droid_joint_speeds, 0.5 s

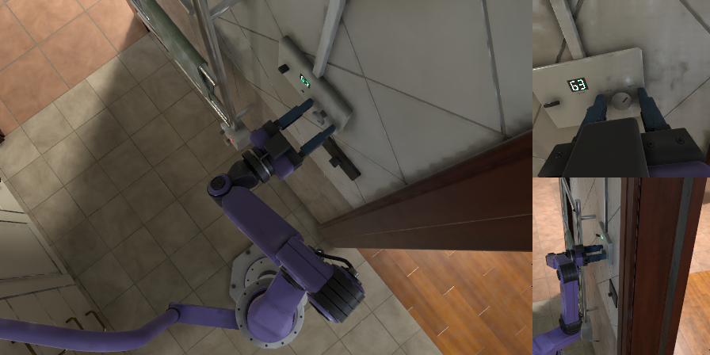R joints 25 -79 -12 134 -85 98 122, 397 -43 1292, 70 -71 0, -71 -70 0, 52. Camera 157 18 2062, 16 3 -99, 11 -99 -1

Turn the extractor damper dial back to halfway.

[0.00, 0.00, 0.00, 0.00, 0.00, 0.00, 0.00, 0.53]
